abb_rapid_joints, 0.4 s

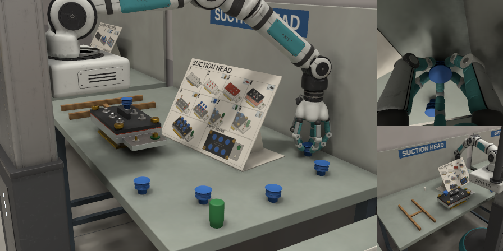R joints 20 74 55 0 51 57, 712 -236 38, 0 0 -100, 22 -98 0, 38, tips 0 -27 147, 26 -9 147, 16 22 147, -16 22 147, -26 -8 147. Torso joints 783. Base. Camera -300 -1115 526, 51 80 -31, 84 -54 0
MoveAbsJ [20.1,73.8,54.7,0.3,51.4,57.0], vmax, fine, tool0;
g_MoveTo 38.2;
Set_thumb [0.0,-27.2,147.1];
Set_index [26.2,-8.6,147.1];
Set_middle [15.9,22.0,147.3];
Set_ring [-16.1,21.8,147.1];
Set_little [-25.7,-8.4,147.0];
Set_torso [783.3];
Set_base [0.0,0.0,0.0];

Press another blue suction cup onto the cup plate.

MoveAbsJ [22.7,63.4,65.5,0.3,51.0,55.9], vmax, fine, tool0;
g_MoveTo 21.0;
Set_thumb [0.0,-22.2,145.1];
Set_index [20.4,-6.8,145.0];
Set_middle [12.0,17.0,144.8];
Set_ring [-12.2,16.9,144.6];
Set_little [-21.3,-6.3,145.0];
Set_base [-0.2,0.2,0.0];
